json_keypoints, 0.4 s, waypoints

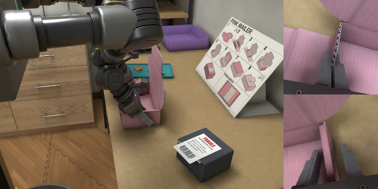R 502 -60 35, 60 -6 -80, -10 -100 0, 35. L 516 148 27, 58 -3 -81, -5 -100 0, 2. Base. Camera 306 -772 585, 20 83 -52, 97 -24 0
{"right": {"points": [430.0, -52.3, 130.9, 504.4, -32.1, 34.8, 499.1, -87.3, 35.1]}, "left": {"points": [446.0, 152.2, 124.5, 515.4, 137.3, 27.1, 516.5, 159.3, 27.1]}, "base": [0.0, 0.0, 0.000]}

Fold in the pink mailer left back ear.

{"right": {"points": [433.0, -53.1, 129.1, 507.7, -32.9, 33.3, 502.4, -88.1, 33.5]}, "left": {"points": [448.9, 152.2, 119.0, 515.2, 138.5, 19.4, 516.3, 158.4, 19.4]}, "base": [0.1, 0.0, -0.001]}
